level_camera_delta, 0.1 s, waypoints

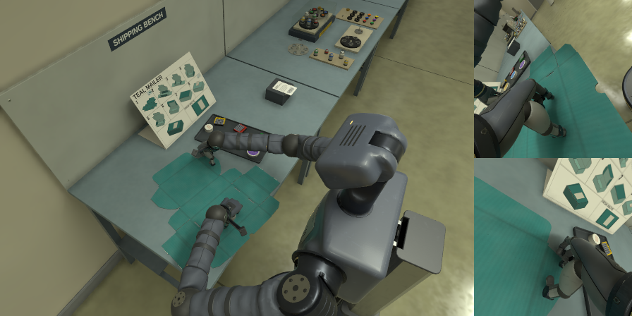R -148 1150 924, 7 99 -10, -58 12 80, 31, tips 16 17 107, 15 84 108, 6 43 74, -10 40 66, -21 39 60. L -27 1134 614, -11 99 9, -56 1 -83, 47, tips 13 -2 126, 15 -83 129, 6 -45 63, -10 -43 56, -22 -42 51. Base. Camera 1152, -1 77 63, 100 1 0

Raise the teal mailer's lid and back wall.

R502501498498499499485t500500500i502487499m500500500r500500499l501500499 L496514496498499500485t503488501i501501500m500500501r500500500l501501501 B500500500
